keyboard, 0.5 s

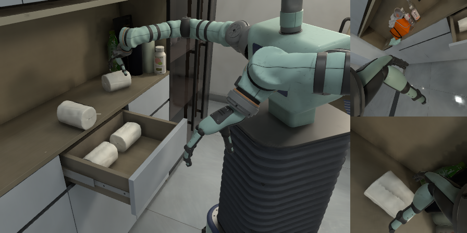R -260 469 1246, 1 100 0, -68 1 73, 81, tips 12 -26 94, 18 103 95, 3 106 94. L 77 358 475, 0 100 1, 94 0 34, 81, tips 13 10 103, 18 -89 104, 3 -89 105. Camera 1367, 1 49 87, 100 -1 0

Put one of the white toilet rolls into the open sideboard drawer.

R> a11 f36 s9 thumb 0 -3 -1 index 0 4 -2 middle 0 1 0
